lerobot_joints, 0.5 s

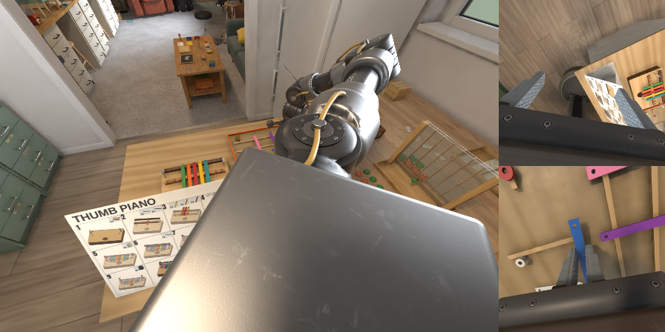R joints 83 104 -124 91 -46 5 -138, 188 -697 822, 8 5 -100, 58 -81 0, 13. L joints 127 -11 -142 43 -84 66 129, 624 107 1249, 0 0 -100, 0 -100 0, 110. Torso joints 782. Head -66 52. Camera 81 -70 1470, 25 -56 -79, -91 -41 0
{"right_j1.pos": 82.9, "right_j2.pos": 103.8, "right_j3.pos": -123.8, "right_j4.pos": 91.3, "right_j5.pos": -45.6, "right_j6.pos": 4.8, "right_j7.pos": -138.3, "right_grip.pos": 12, "left_j1.pos": 127.4, "left_j2.pos": -10.7, "left_j3.pos": -142.1, "left_j4.pos": 43.4, "left_j5.pos": -83.7, "left_j6.pos": 66.3, "left_j7.pos": 129.2, "left_grip.pos": 100, "t1.pos": 781.6, "pan.pos": -66.1, "tilt.pos": 51.9}

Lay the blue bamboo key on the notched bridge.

{"right_j1.pos": 84.3, "right_j2.pos": 101.5, "right_j3.pos": -111.1, "right_j4.pos": 102.7, "right_j5.pos": -61.1, "right_j6.pos": -2.7, "right_j7.pos": -110.0, "right_grip.pos": 0, "left_j1.pos": 127.4, "left_j2.pos": -10.7, "left_j3.pos": -142.0, "left_j4.pos": 43.4, "left_j5.pos": -83.7, "left_j6.pos": 66.3, "left_j7.pos": 129.2, "left_grip.pos": 100, "t1.pos": 781.5, "pan.pos": -65.9, "tilt.pos": 51.9}
